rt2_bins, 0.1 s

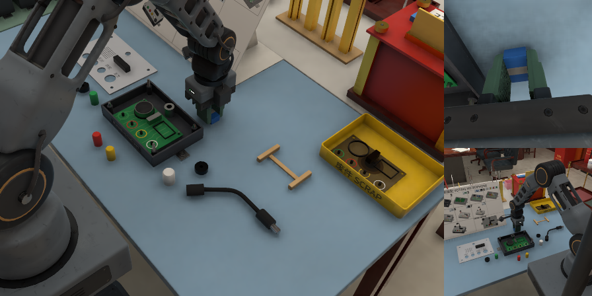R 518 109 18, 0 0 -100, 100 0 0, 23. Base. Camera 10 -482 787, 45 48 -75, 76 -65 4

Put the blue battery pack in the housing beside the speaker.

0 128 128 135 128 128 128 254 128 128 128
